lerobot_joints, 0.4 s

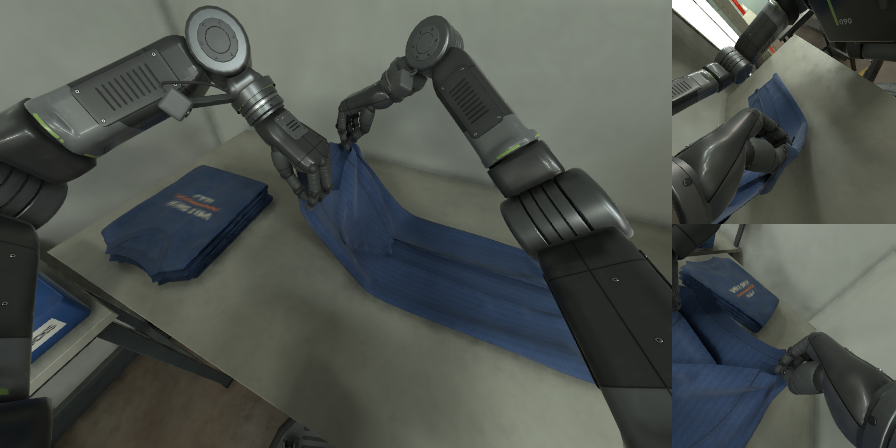R joints 97 8 -52 52 86 -79 -30, 648 19 204, 4 12 -99, 34 93 13, 0, tips 14 57 117, 22 53 125, 2 58 126, -12 50 121, -28 52 109. L joints 113 38 -82 92 131 -83 -53, 451 92 205, 0 0 -100, 35 94 0, 0, tips 14 -51 119, 21 -59 126, 3 -55 124, -13 -50 122, -27 -53 110. Torso joints 182. Base. Head 5 38. Camera 163 8 462, 67 7 -74, 9 -100 -1
{"right_j1.pos": 97.4, "right_j2.pos": 8.3, "right_j3.pos": -51.7, "right_j4.pos": 52.1, "right_j5.pos": 85.9, "right_j6.pos": -79.2, "right_j7.pos": -29.9, "right_grip.pos": 0, "right_thumb_x.pos": 13.9, "right_thumb_y.pos": 57.1, "right_thumb_z.pos": 116.9, "right_index_x.pos": 22.3, "right_index_y.pos": 53.2, "right_index_z.pos": 124.8, "right_middle_x.pos": 2.0, "right_middle_y.pos": 57.9, "right_middle_z.pos": 125.7, "right_ring_x.pos": -12.3, "right_ring_y.pos": 49.5, "right_ring_z.pos": 121.3, "right_little_x.pos": -27.7, "right_little_y.pos": 52.3, "right_little_z.pos": 109.4, "left_j1.pos": 112.8, "left_j2.pos": 38.4, "left_j3.pos": -82.1, "left_j4.pos": 91.8, "left_j5.pos": 130.8, "left_j6.pos": -83.3, "left_j7.pos": -52.6, "left_grip.pos": 0, "left_thumb_x.pos": 14.3, "left_thumb_y.pos": -50.8, "left_thumb_z.pos": 119.4, "left_index_x.pos": 21.0, "left_index_y.pos": -58.9, "left_index_z.pos": 125.9, "left_middle_x.pos": 3.0, "left_middle_y.pos": -54.8, "left_middle_z.pos": 124.4, "left_ring_x.pos": -12.8, "left_ring_y.pos": -50.4, "left_ring_z.pos": 121.7, "left_little_x.pos": -27.5, "left_little_y.pos": -53.0, "left_little_z.pos": 109.7, "t1.pos": 181.7, "forward.pos": 0.0, "left.pos": 0.0, "turn_left.pos": 0.0, "pan.pos": 5.1, "tilt.pos": 38.0}

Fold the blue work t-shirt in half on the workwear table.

{"right_j1.pos": 102.1, "right_j2.pos": 6.1, "right_j3.pos": -51.0, "right_j4.pos": 46.8, "right_j5.pos": 88.8, "right_j6.pos": -78.3, "right_j7.pos": -31.1, "right_grip.pos": 0, "right_thumb_x.pos": 21.0, "right_thumb_y.pos": 79.6, "right_thumb_z.pos": 100.6, "right_index_x.pos": 19.6, "right_index_y.pos": 32.2, "right_index_z.pos": 113.0, "right_middle_x.pos": 4.7, "right_middle_y.pos": 43.0, "right_middle_z.pos": 118.3, "right_ring_x.pos": -12.3, "right_ring_y.pos": 50.3, "right_ring_z.pos": 121.1, "right_little_x.pos": -27.7, "right_little_y.pos": 52.9, "right_little_z.pos": 108.7, "left_j1.pos": 116.2, "left_j2.pos": 37.4, "left_j3.pos": -79.7, "left_j4.pos": 86.5, "left_j5.pos": 133.1, "left_j6.pos": -89.4, "left_j7.pos": -52.4, "left_grip.pos": 0, "left_thumb_x.pos": 21.3, "left_thumb_y.pos": -79.5, "left_thumb_z.pos": 100.0, "left_index_x.pos": 19.6, "left_index_y.pos": -32.3, "left_index_z.pos": 113.4, "left_middle_x.pos": 4.6, "left_middle_y.pos": -43.9, "left_middle_z.pos": 119.2, "left_ring_x.pos": -12.8, "left_ring_y.pos": -50.2, "left_ring_z.pos": 121.7, "left_little_x.pos": -27.4, "left_little_y.pos": -52.9, "left_little_z.pos": 109.7, "t1.pos": 181.2, "forward.pos": 0.0, "left.pos": 0.0, "turn_left.pos": 0.0, "pan.pos": 5.1, "tilt.pos": 38.0}
